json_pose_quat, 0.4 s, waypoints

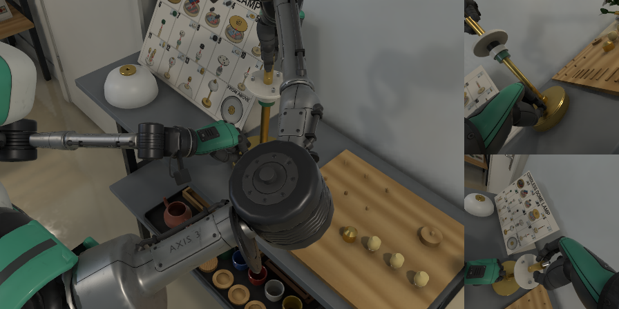R 606 -114 271, 0 -2 -100, 83 56 -2, 19, tips 15 30 124, 23 63 125, 6 64 126, -10 40 66, -22 40 59. L 566 -93 20, 46 -24 -86, -76 39 -51, 0, tips 11 -55 119, 18 -60 128, 6 -45 70, -10 -42 61, -21 -40 56. Base. Camera -13 -540 770, 55 45 -71, 64 -77 1
{"right": {"position": [0.606, -0.114, 0.271], "rotation": [0.004, 0.468, 0.884, -0.010], "gripper": 0.019, "thumb": [0.015, 0.030, 0.124], "index": [0.023, 0.063, 0.125], "middle": [0.006, 0.064, 0.126], "ring": [-0.010, 0.040, 0.066], "little": [-0.022, 0.040, 0.059]}, "left": {"position": [0.566, -0.093, 0.020], "rotation": [0.138, -0.501, 0.823, -0.228], "gripper": 0.000, "thumb": [0.011, -0.055, 0.119], "index": [0.018, -0.060, 0.128], "middle": [0.006, -0.045, 0.070], "ring": [-0.010, -0.042, 0.061], "little": [-0.021, -0.040, 0.056]}, "base": [0.000, 0.000, 0.000]}

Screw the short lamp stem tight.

{"right": {"position": [0.611, -0.115, 0.268], "rotation": [-0.001, 0.215, 0.977, -0.007], "thumb": [0.015, 0.029, 0.124], "index": [0.024, 0.064, 0.126], "middle": [0.006, 0.062, 0.125], "ring": [-0.010, 0.040, 0.065], "little": [-0.022, 0.040, 0.058]}, "left": {"position": [0.567, -0.092, -0.001], "rotation": [0.129, -0.505, 0.827, -0.212], "thumb": [0.016, -0.048, 0.122], "index": [0.018, -0.042, 0.122], "middle": [0.007, -0.044, 0.069], "ring": [-0.010, -0.041, 0.061], "little": [-0.021, -0.040, 0.055]}}
